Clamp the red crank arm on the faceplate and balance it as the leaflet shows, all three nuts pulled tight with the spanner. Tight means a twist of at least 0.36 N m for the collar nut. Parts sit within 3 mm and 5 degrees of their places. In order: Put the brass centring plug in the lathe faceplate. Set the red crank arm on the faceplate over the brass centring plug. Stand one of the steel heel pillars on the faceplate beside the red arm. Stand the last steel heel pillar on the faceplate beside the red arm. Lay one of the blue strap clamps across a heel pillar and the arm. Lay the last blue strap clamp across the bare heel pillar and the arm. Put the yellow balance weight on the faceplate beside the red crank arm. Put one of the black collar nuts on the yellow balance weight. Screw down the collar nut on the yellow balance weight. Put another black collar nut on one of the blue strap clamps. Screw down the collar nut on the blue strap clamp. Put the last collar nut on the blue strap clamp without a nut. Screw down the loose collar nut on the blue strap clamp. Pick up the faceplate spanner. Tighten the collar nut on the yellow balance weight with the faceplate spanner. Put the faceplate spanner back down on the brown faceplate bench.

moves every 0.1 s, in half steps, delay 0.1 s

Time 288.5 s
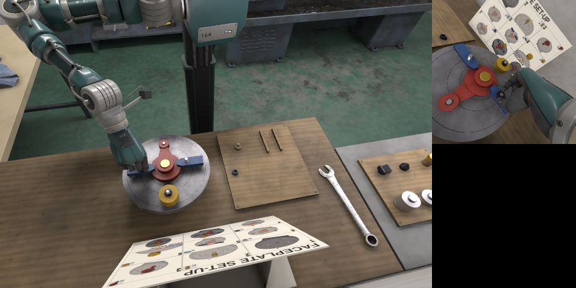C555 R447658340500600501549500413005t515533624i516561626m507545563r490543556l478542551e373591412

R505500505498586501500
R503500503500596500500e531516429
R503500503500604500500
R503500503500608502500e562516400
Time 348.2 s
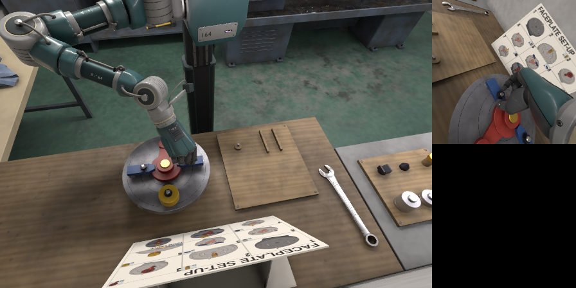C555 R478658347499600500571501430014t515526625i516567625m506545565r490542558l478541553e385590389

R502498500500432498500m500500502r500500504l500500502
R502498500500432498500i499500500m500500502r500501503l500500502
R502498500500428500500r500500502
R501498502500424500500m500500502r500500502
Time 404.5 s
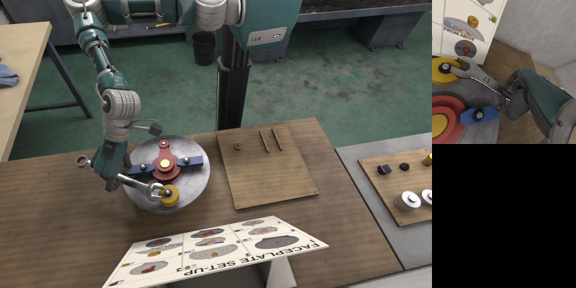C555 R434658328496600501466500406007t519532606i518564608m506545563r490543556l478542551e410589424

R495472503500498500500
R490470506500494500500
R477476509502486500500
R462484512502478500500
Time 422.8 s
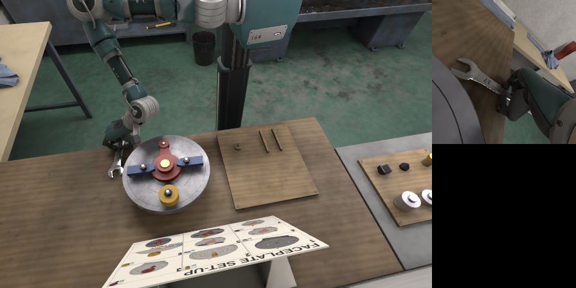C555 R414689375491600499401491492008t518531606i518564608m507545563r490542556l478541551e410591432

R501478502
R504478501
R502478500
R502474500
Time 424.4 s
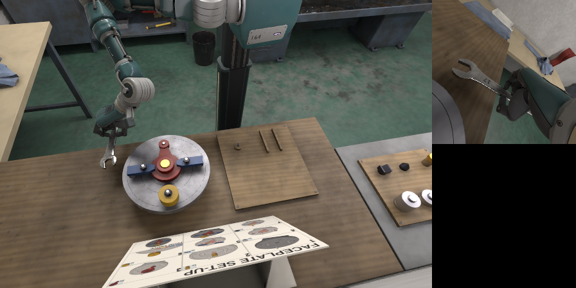C555 R414668374491600500401491487008t518531606i518564608m507545562r490542556l478541551e410588444

R503448470500468502500
R503460470500466502500
R505470468500466502500
R505474468500466502500
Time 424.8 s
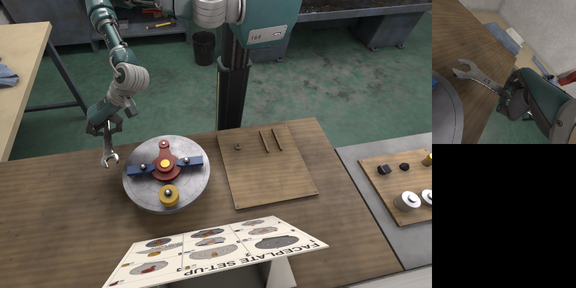C555 R414657366491600497409490461008t518531606i518564608m507545562r490542556l478541551e411586450

R505478468498466501500
R503482470498468501500
R503486472500468502500e502502511
R503486470500468502500
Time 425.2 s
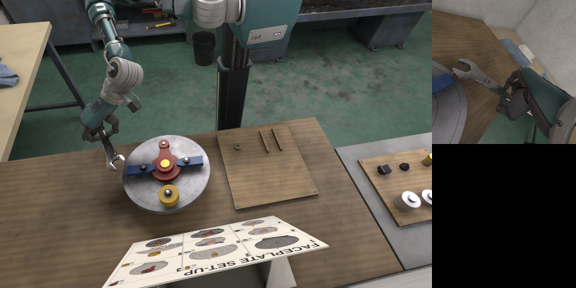C555 R415654360490599495419489442007t518531606i518564608m507545562r490542556l478541551e411585452

R503488470498466501500
R505492470498466501500
R505492470498468501500
R505490468498468501500
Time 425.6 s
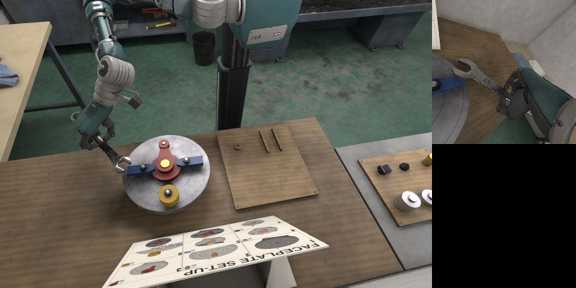C555 R415653353491599492437488424008t518531606i518564608m507545562r490542556l478541551e411584453

R505490468498466501500
R505492470498466501500
R503492470498468501500
R503492470498468501500
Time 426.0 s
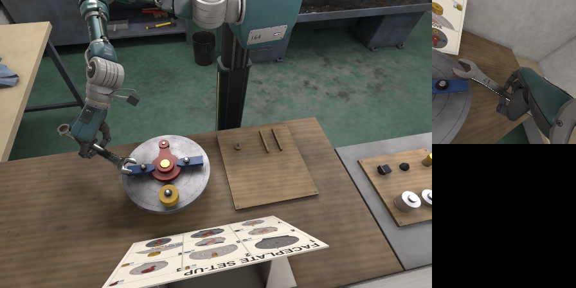C555 R416651346493599488458486410008t518531606i518564608m507545562r490542556l478541551e411582452

R503492470498466501500
R503492470498466501500
R503492470498468500500e499488471
R503492470498468500500
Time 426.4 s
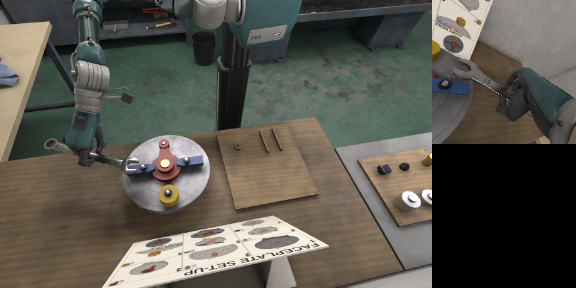C555 R416650339495599486482485403007t518531606i518564608m507545562r490542556l478541551e411579448

R503490470498466501500
R503492470498466501500
R503492470498468501500
R503496470498468501500
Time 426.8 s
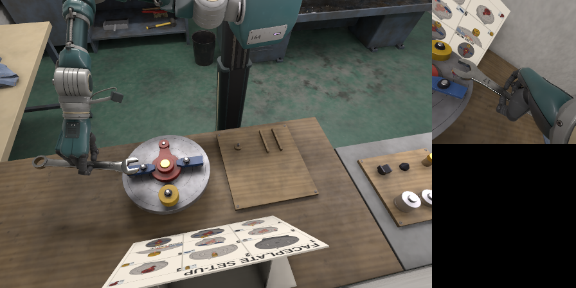C555 R416649332499599484506484402007t518531606i518564608m507545562r490542556l478541551e411576441

R504500472498466500500
R506506473496466499500
R506518475496470501500
R505528481498476501500
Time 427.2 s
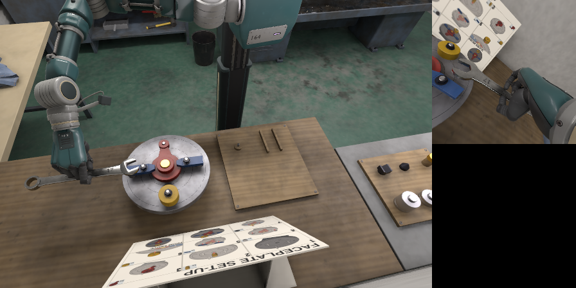C555 R416651324503598482532482407007t518531606i518564608m507545562r490542556l478541551e410586434

R502528490
R502522499500496500500
R503510503
hold
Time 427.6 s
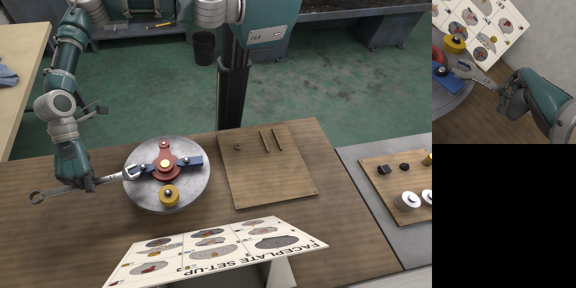C555 R417657323505598482538482409007t518531606i518564608m507545562r490542556l478541551e410588431

hold
hold
hold
Ri502490494r500501499
R503496505
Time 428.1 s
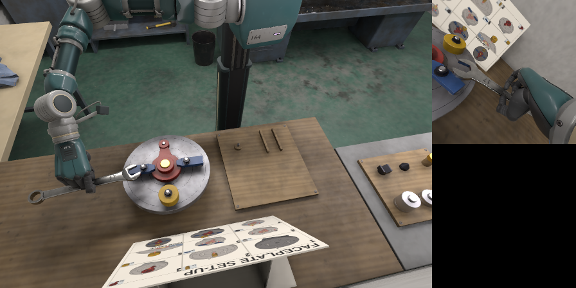C555 R417657323504598482538482409007t518531606i518564608m507545562r490542556l478541551e410589430

hold
hold
R501496502
hold
R504500501500496500500
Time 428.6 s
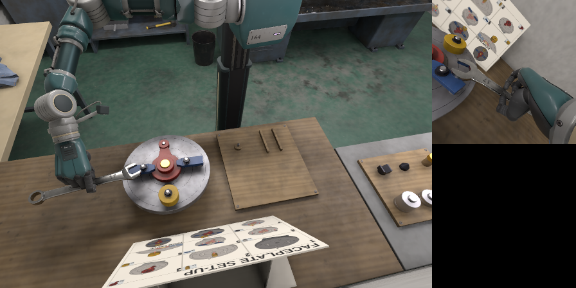C555 R417657323504598482538482409007t518531606i519564608m507545562r490543556l478541551e410589431

R508506502498490500500
R508510502496490499500
R506514501
R504510501
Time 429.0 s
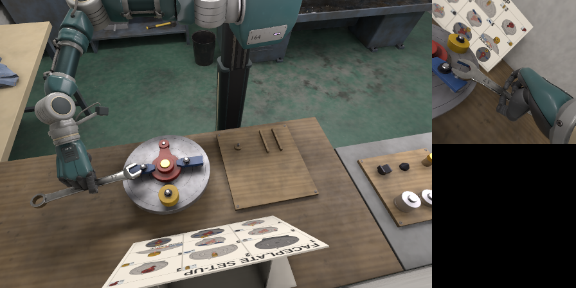C555 R417659323506598481542480411007t518531606i519564608m507545562r490543556l478541551e410590430

R504502501
R503498503
hold
hold
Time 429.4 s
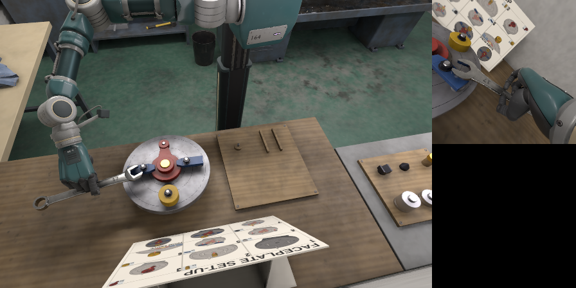C555 R418661322506598481542480412007t518531606i519564608m507545562r490543556l478541551e410590429

R499496506
R498496510
hold
hold
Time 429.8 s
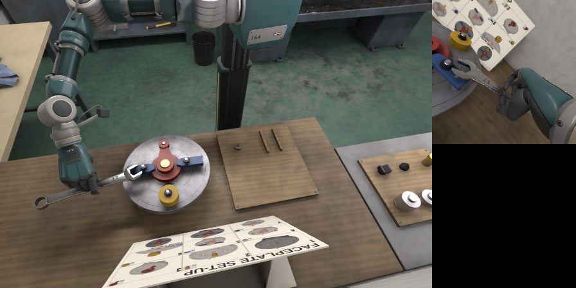C555 R417661323506598481542480412007t518531606i519564608m507545562r490543556l478541551e410590430

hold
R503500503
R503504505
R503504505
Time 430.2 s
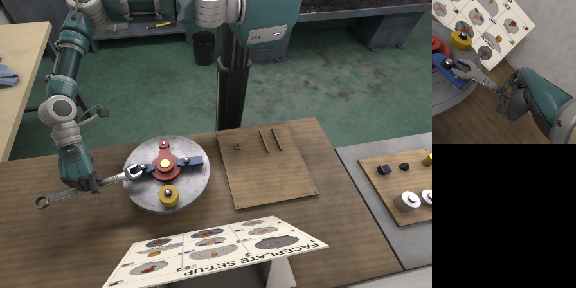C555 R417661324506598481542480412007t518531606i519564608m507545562r490543556l478541551e410590430

R505500505
R507498506
R508496508
R510496509
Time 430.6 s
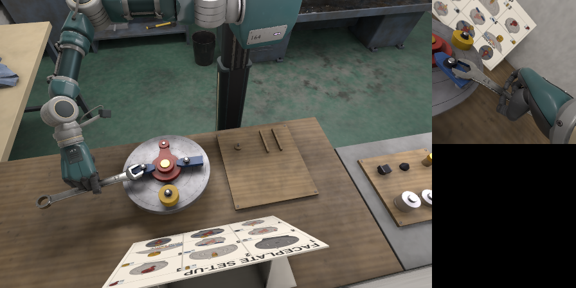C555 R418662324506598481542480412007t518531606i519564608m507545562r490543555l478541551e410591430

R510496509
R510496509t500510496i501489495
R510496509
R509496506
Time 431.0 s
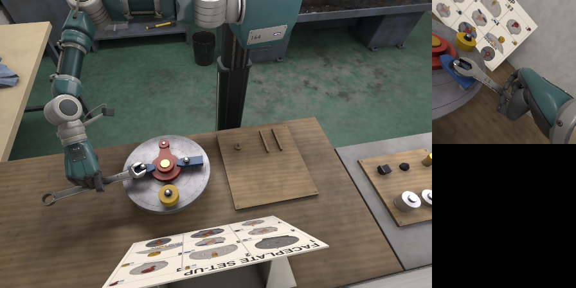C555 R420662326506598481542480412006t518532606i518564609m507545562r490543555l478541551e410590431

hold
Ri503488492
hold
hold
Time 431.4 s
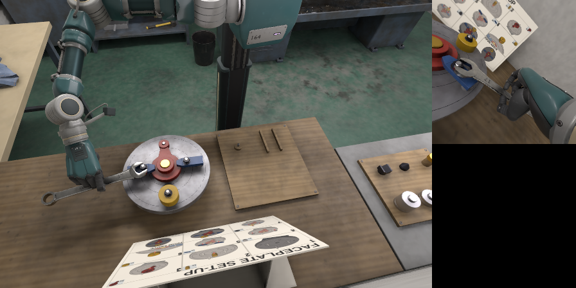C555 R420662326506598481542480412007t518532606i518564609m507545562r490543555l478541551e410590432

R500492500
R496490499
R493492496
R493492494
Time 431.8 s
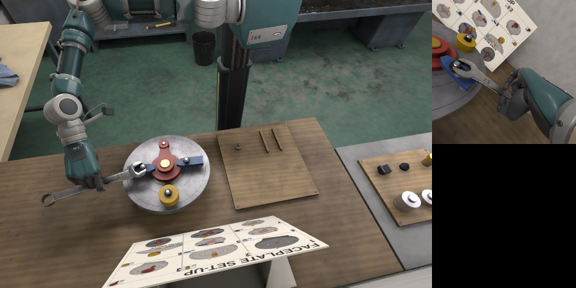C555 R419662325506598481542480412007t518532606i519564609m507545562r490543555l478541551e410590432

R493494494
R493494496
hold
hold
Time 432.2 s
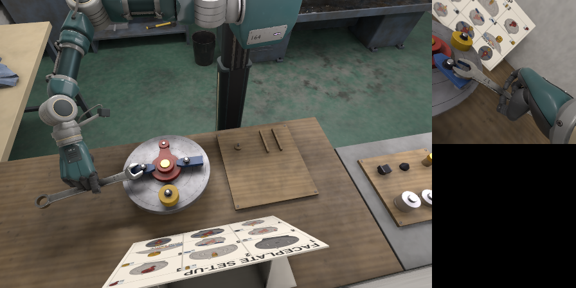C555 R417661324506598481542480412007t518532606i519564609m507545562r490543555l478541551e410590430

hold
hold
Re502518500
Re501530504
Re501534504
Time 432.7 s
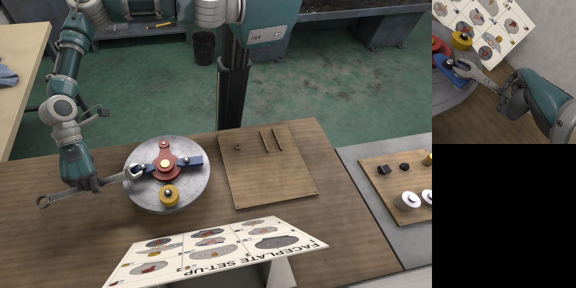C555 R417661324506598481543480412007t518532606i519564609m507545562r490543555l478541551e410592430

Re501532502
Re503536505
Re503538503
Re504536501
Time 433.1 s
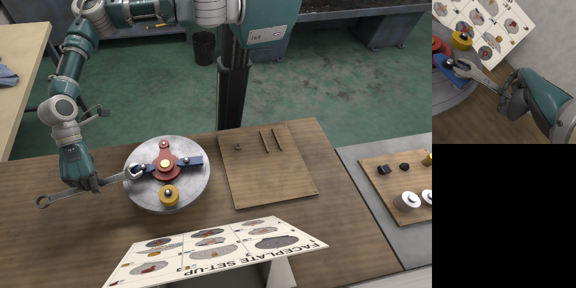C555 R417661324506598481542480412007t518532606i519564609m507545562r490543555l478541551e410601433

Re505538503
Re506540499
Re508542500
Re510544500
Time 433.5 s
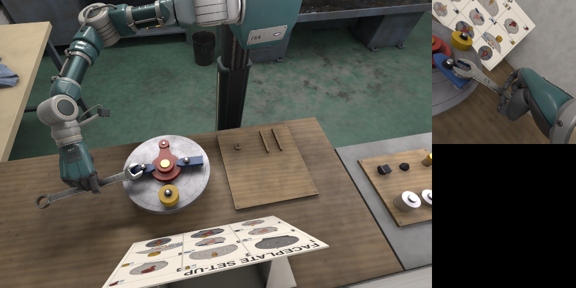C555 R417661324506598481542480412007t518532606i519564609m507545562r490543555l478541551e411607434

R501496502e511546496
Re514546495
R501492502e514542493
R502484500
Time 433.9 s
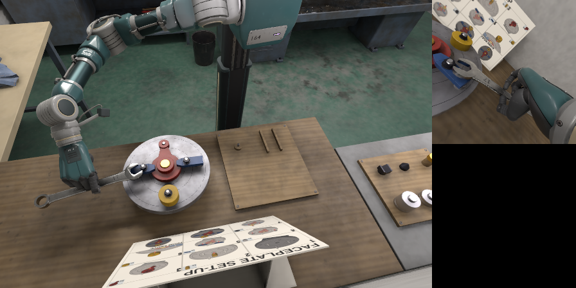C555 R417661324506598481542480412007t518532606i519564609m507545562r490543555l478541551e413616434

R498478500
R488474497
R477478494498500500500
R464488487496500499500
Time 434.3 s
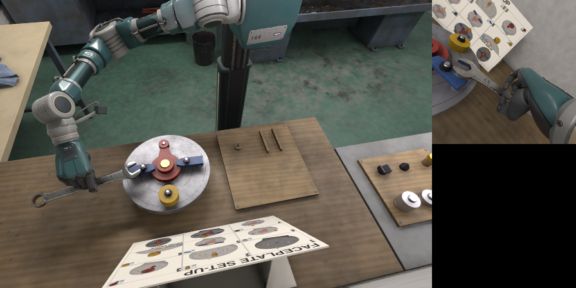C555 R416658323506598481542480412007t518532606i519564609m507545562r490543555l478541551e414618433

R454496485495500497500
R450502484495500497500
R450506484494500499500
R452512485494502499500e505502462
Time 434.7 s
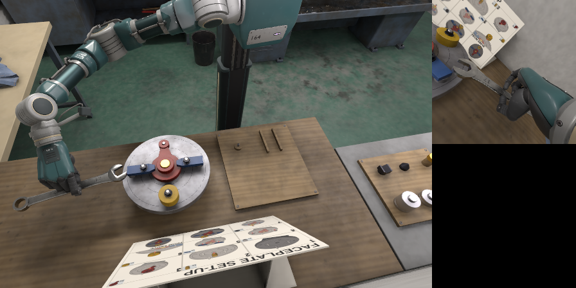C555 R405657319508597477542476413007t518532606i519564609m507545562r490543555l478541551e414617427

R456518486494502499500e506506456
R460530486496500499500e512510456
R467538492496500499500e523534454
R478542497e532552458
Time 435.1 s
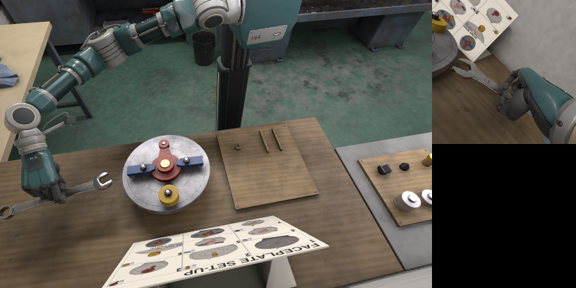C555 R396662315510596474541473413007t518532606i519564609m507545562r490543555l478541551e416618421

R496530501
R503510503
hold
Rt501509497i501487491
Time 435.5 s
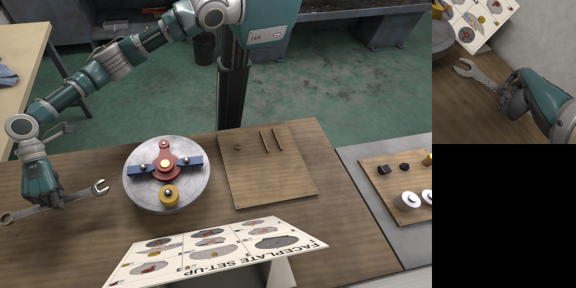C555 R393669314510596473541471413007t518532606i519564609m507545562r490543555l478541551e420625416

hold
R501496506
R498494510498502500500 B500499502
R494494517500504500500 B500498506
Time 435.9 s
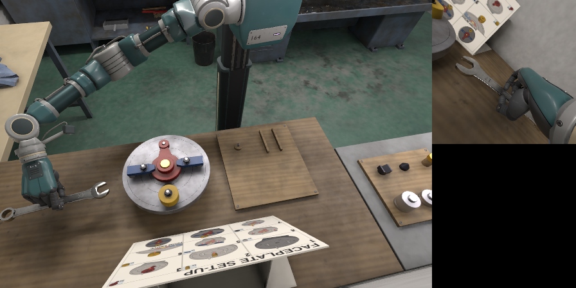C555 R393669314510596473541472413007t519531607i518563608m507545562r490543555l478541551e420625416

R491496522500504500500 B499497510
R485496527500504500500 B499496512
R481496532500506500500 B499496514
R478496538500506500500t499511495i502489493 B499495517
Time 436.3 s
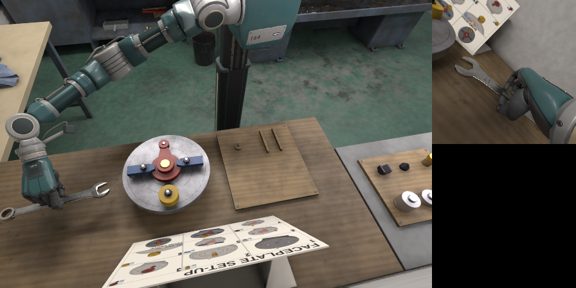C555 R393669315510596473541471413008t519531607i518563608m507545562r490543555l478541551e419626417

R476496541500508500500 B499494520
R475496543500508500500 B499494521
R471496546500508500500 B499494521
R472496548500508500500 B499494522
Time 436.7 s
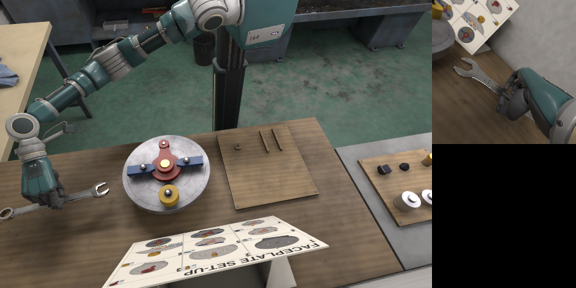C555 R393669314510596473541471413008t518531608i518563608m507545562r490543555l478541551e418627417

R471496547499510502500 B499493523
R473498546500508500500 B498494522
R474498541500508500500 B498494521
R475496540500508500500 B499494520
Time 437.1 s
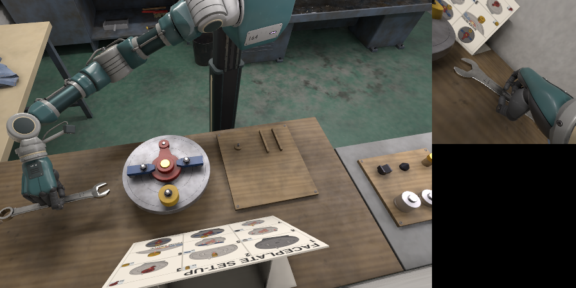C555 R393669314510596473541471414008t518531608i518563608m507545562r490543555l478541551e418629418

R478496536502506501500 B499495518
R482498531502506501500 B499496515
R486496527500506500500 B499496513
R487496523 B500497510
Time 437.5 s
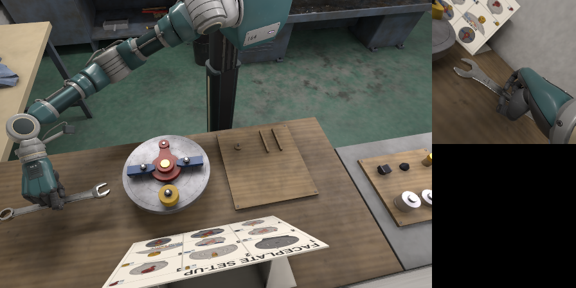C555 R393669314510596473541471413008t518530608i518563608m507545562r490543555l478541551e417629418

R491498514500502500500 B500498507
R498496508
hold
Rt499512494i502489494
